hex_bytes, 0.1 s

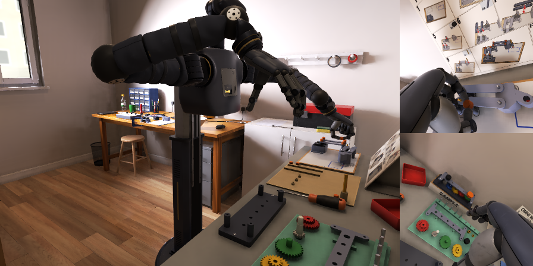R 171 74 574, 0 100 0, 81 0 -59, 96, tips 15 -12 123, 21 106 124, 4 106 125, -13 107 122, -28 104 102. L 654 289 1104, 3 100 -1, -98 3 18, 5, tips 17 -30 107, 19 -54 108, 7 -44 66, -10 -42 58, -22 -41 53. Base. Camera 388, 0 22 97, 100 0 0

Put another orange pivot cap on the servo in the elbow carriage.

80080080080080080000080080080080080080080080080080080080080080080078177883C8028037BDFFF80D8047F9800800800800800800800800800800800800800800800
